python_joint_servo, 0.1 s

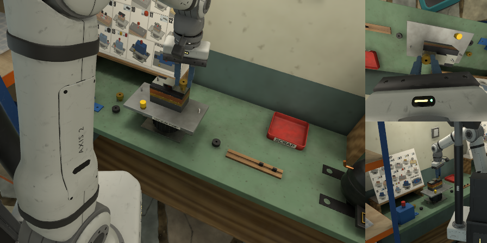R joints -60 11 109 0 60 -16, 287 391 194, 0 0 -100, -97 25 0, 23. Torso joints 455. Base. Camera 206 -188 648, 11 68 -72, 99 -8 8
arm.servo_j([-1.045, 0.191, 1.908, 0.000, 1.040, -0.271])
arm.gripper.move(0.023)
torso.move(0.455)
base.move(0.000, 0.000, 0.000)

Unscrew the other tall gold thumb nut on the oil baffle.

arm.servo_j([-1.047, 0.193, 1.906, 0.001, 1.041, -0.776])
arm.gripper.move(0.018)
